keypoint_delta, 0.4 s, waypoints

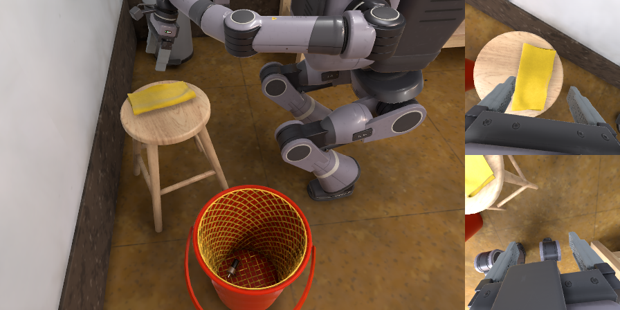R -38 569 1049, 0 100 0, -12 0 99, 94. L -235 579 878, -34 93 -16, -42 0 91, 94. Camera 1169, 0 76 64, 100 0 0

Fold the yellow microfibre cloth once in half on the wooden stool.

done
